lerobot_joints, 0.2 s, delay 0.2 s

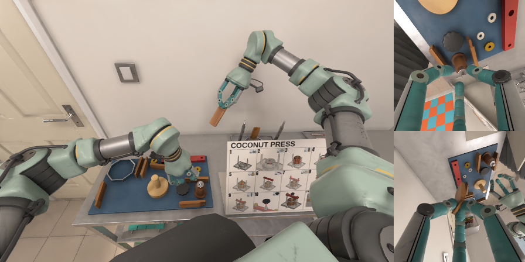R joints 97 57 -79 74 -105 120 46, 531 -350 317, 0 48 -88, -44 79 43, 3, tips 0 -13 147, 5 5 146, -7 5 145. L joints 80 5 -86 105 -131 99 55, 386 -120 146, -1 -23 -97, 97 -25 5, 29, tips 0 23 146, 19 -11 146, -20 -11 146. Torso joints 439. Base. Head -24 41. Camera 104 -37 632, 68 -30 -67, -41 -91 0
{"right_j1.pos": 96.6, "right_j2.pos": 57.1, "right_j3.pos": -78.5, "right_j4.pos": 73.7, "right_j5.pos": -105.3, "right_j6.pos": 120.2, "right_j7.pos": 45.7, "right_grip.pos": 2, "right_thumb_x.pos": 0.0, "right_thumb_y.pos": -12.8, "right_thumb_z.pos": 146.9, "right_index_x.pos": 5.4, "right_index_y.pos": 5.0, "right_index_z.pos": 145.8, "right_middle_x.pos": -6.9, "right_middle_y.pos": 5.2, "right_middle_z.pos": 145.2, "left_j1.pos": 80.1, "left_j2.pos": 4.6, "left_j3.pos": -85.7, "left_j4.pos": 105.4, "left_j5.pos": -131.2, "left_j6.pos": 99.1, "left_j7.pos": 55.1, "left_grip.pos": 21, "left_thumb_x.pos": 0.0, "left_thumb_y.pos": 23.0, "left_thumb_z.pos": 146.4, "left_index_x.pos": 19.0, "left_index_y.pos": -11.2, "left_index_z.pos": 145.9, "left_middle_x.pos": -20.1, "left_middle_y.pos": -11.3, "left_middle_z.pos": 146.2, "t1.pos": 439.5, "forward.pos": 0.0, "left.pos": 0.0, "turn_left.pos": 0.0, "pan.pos": -24.1, "tilt.pos": 41.4}

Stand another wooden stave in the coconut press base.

{"right_j1.pos": 105.3, "right_j2.pos": 55.8, "right_j3.pos": -87.6, "right_j4.pos": 64.8, "right_j5.pos": -119.2, "right_j6.pos": 131.4, "right_j7.pos": 66.7, "right_grip.pos": 0, "right_thumb_x.pos": 0.0, "right_thumb_y.pos": -1.4, "right_thumb_z.pos": 141.5, "right_index_x.pos": -0.6, "right_index_y.pos": -6.0, "right_index_z.pos": 139.8, "right_middle_x.pos": 0.1, "right_middle_y.pos": -2.6, "right_middle_z.pos": 140.2, "left_j1.pos": 78.6, "left_j2.pos": -3.7, "left_j3.pos": -98.2, "left_j4.pos": 106.2, "left_j5.pos": -135.8, "left_j6.pos": 103.7, "left_j7.pos": 58.7, "left_grip.pos": 21, "left_thumb_x.pos": 0.0, "left_thumb_y.pos": 22.6, "left_thumb_z.pos": 146.6, "left_index_x.pos": 19.3, "left_index_y.pos": -11.3, "left_index_z.pos": 146.1, "left_middle_x.pos": -20.3, "left_middle_y.pos": -11.3, "left_middle_z.pos": 146.1, "t1.pos": 439.4, "forward.pos": 0.0, "left.pos": 0.2, "turn_left.pos": 0.0, "pan.pos": -24.0, "tilt.pos": 41.4}
